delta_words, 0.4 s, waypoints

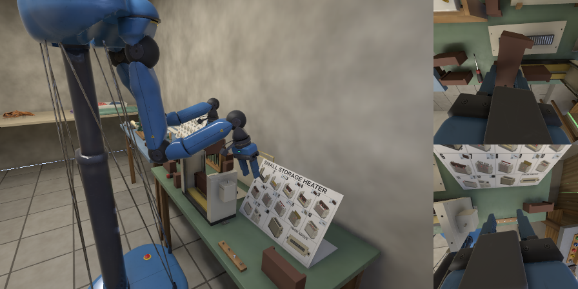R 138 400 822, 29 96 -2, 61 -21 -76, 47. L -23 430 1334, -1 100 0, 32 0 -95, 40. Base. Camera 708, 0 32 95, 100 0 0

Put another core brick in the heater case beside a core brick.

R left 1 near 1 tipaway 0 L right 54 up 16 near 83 cw 30 close 40 B500500500
